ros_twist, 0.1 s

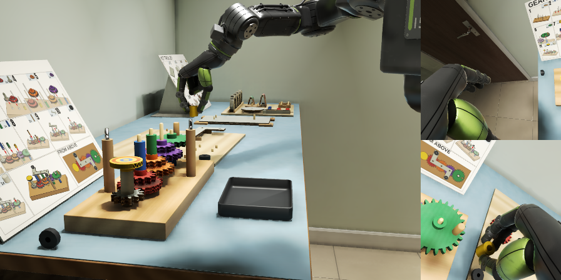R 331 -480 974, 0 0 -100, 75 -67 0, 12, tips 15 34 123, 24 63 125, 6 60 124, -10 42 56, -22 41 51. L 424 -45 1273, 0 0 -100, -100 0 0, 96, tips 15 12 123, 21 -106 124, 4 -106 125, -13 -107 122, -28 -104 102. Base. Camera 665 493 1108, -35 -91 -20, -93 36 0

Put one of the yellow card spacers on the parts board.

right_twist: {linear: {x: -0.136, y: -0.147, z: -0.098}, angular: {x: -0.06, y: 0.03, z: 0.21}}
right_gripper: {position: 0.000}
right_thumb: {thumb_x: 0.000, thumb_y: 0.015, thumb_z: -0.002}
right_index: {index_x: 0.005, index_y: -0.011, index_z: 0.001}
right_middle: {middle_x: 0.002, middle_y: -0.015, middle_z: 0.006}
right_ring: {ring_x: 0.000, ring_y: 0.000, ring_z: 0.000}
right_little: {little_x: 0.000, little_y: 0.000, little_z: 0.000}
left_twist: {linear: {x: 0.000, y: 0.000, z: 0.000}, angular: {x: 0.00, y: 0.00, z: 0.00}}
left_gripper: {position: 0.096}
left_thumb: {thumb_x: 0.000, thumb_y: 0.000, thumb_z: 0.000}
left_index: {index_x: 0.000, index_y: 0.000, index_z: 0.000}
left_middle: {middle_x: 0.000, middle_y: 0.000, middle_z: 0.000}
left_ring: {ring_x: 0.000, ring_y: 0.000, ring_z: 0.000}
left_little: {little_x: 0.000, little_y: 0.000, little_z: 0.000}
cmd_vel: {linear: {x: 0.000, y: 0.000}, angular: {z: 0.00}}
